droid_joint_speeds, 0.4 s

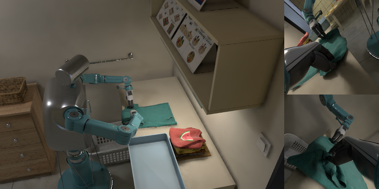R joints 85 26 -104 91 118 -22 -50, 466 44 33, 2 31 -95, 6 95 31, 0, tips 16 42 123, 21 57 125, 4 56 124. L joints 43 47 -37 90 94 -74 -65, 475 230 14, 1 -11 -99, -7 99 -11, 1, tips 16 -41 122, 20 -56 124, 4 -57 124. Torso joints 263. Base. Camera 270 -1426 1378, 15 79 -60, 98 -21 -3

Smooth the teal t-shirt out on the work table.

[0.18, -0.18, -0.15, -0.04, -0.09, 0.05, 0.31, 0.77, 0.000, -0.028, 0.005, 0.000, 0.022, 0.005, 0.000, 0.018, 0.005, 0.00, 0.00, 0.00, 0.00, 0.00, 0.00, 0.00, 1.00, 0.000, 0.000, 0.000, 0.000, 0.000, 0.000, 0.000, 0.000, 0.000, 0.000, 0.000, 0.000, 0.000]
